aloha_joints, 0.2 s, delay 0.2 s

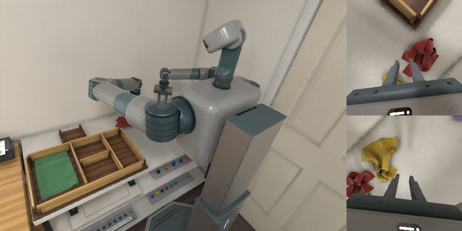R joints 77 34 -88 93 79 -85 -75, 639 -186 107, 0 0 -100, -71 -70 0, 34. L joints 82 12 -103 74 86 -74 18, 670 21 62, 0 1 -100, 71 70 0, 34. Torso joints 780. Base. Camera -319 550 855, 62 -56 -56, -60 -79 12
[1.433, 0.202, -1.798, 1.286, 1.503, -1.293, 0.321, 0.27, 1.345, 0.601, -1.538, 1.627, 1.373, -1.486, -1.318, 0.27, 0.780, 0.000, 0.000, 0.000]

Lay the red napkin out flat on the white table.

[1.380, 0.189, -1.803, 1.237, 1.472, -1.255, 0.384, 0.27, 1.345, 0.601, -1.538, 1.626, 1.373, -1.486, -1.318, 0.27, 0.780, 0.000, 0.000, 0.000]
